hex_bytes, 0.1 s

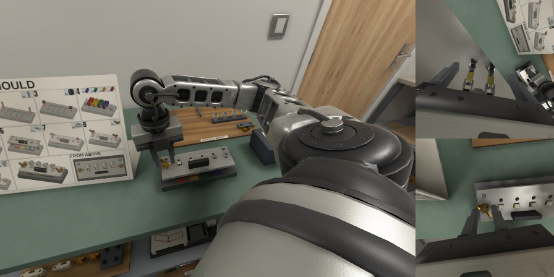R -121 335 306, 0 100 -1, 92 0 38, 30. L -341 102 117, 0 100 0, 59 0 80, 110. Base. Head -53 40. Camera 407, 0 64 77, 100 0 0

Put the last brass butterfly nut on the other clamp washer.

7F8819785800800800BA3800800800800800800000800800800800800
